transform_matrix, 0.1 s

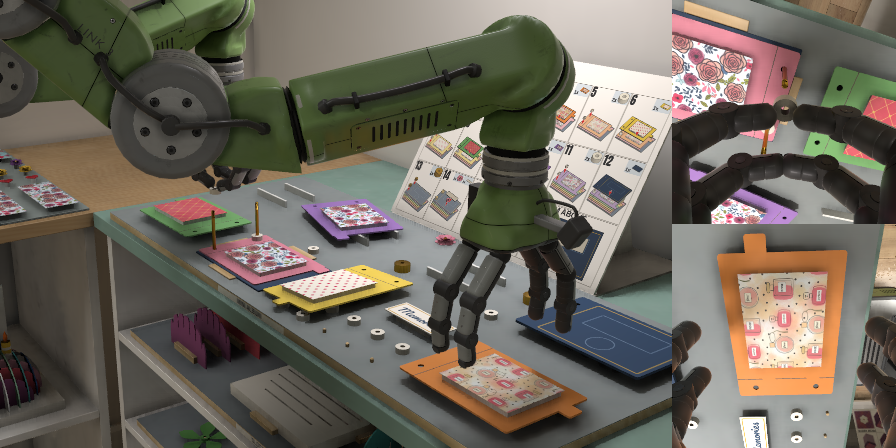R 395 -356 889, 0 0 -100, -100 2 0, 111, tips 18 -64 147, 18 63 147, -18 63 147, -18 -64 147. L 391 180 901, 1 0 -100, -25 97 0, 9, tips 18 12 131, 18 -12 131, -18 -6 130, -18 6 130. Base. Camera -225 -936 1277, 55 77 -32, 81 -58 1
right matrix: -0.015 -1.000 0.000 0.395 -1.000 0.015 0.003 -0.356 -0.003 0.000 -1.000 0.889; gripper: 0.111; thumb: 0.018 -0.064 0.147; index: 0.018 0.063 0.147; middle: -0.018 0.063 0.147; ring: -0.018 -0.064 0.147
left matrix: -0.969 -0.246 0.006 0.391 -0.246 0.969 0.002 0.180 -0.007 0.001 -1.000 0.901; gripper: 0.009; thumb: 0.018 0.012 0.131; index: 0.018 -0.012 0.131; middle: -0.018 -0.006 0.130; ring: -0.018 0.006 0.130
base: 0.000 0.000 0.000

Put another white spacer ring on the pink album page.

right matrix: -0.015 -1.000 0.001 0.394 -1.000 0.015 0.003 -0.356 -0.003 -0.001 -1.000 0.889; thumb: 0.018 -0.063 0.147
left matrix: -0.969 -0.246 0.006 0.390 -0.246 0.969 0.001 0.180 -0.005 -0.001 -1.000 0.899; gripper: 0.000; thumb: 0.018 0.008 0.129; index: 0.018 -0.005 0.127; middle: -0.018 0.000 0.127; ring: -0.018 0.000 0.127
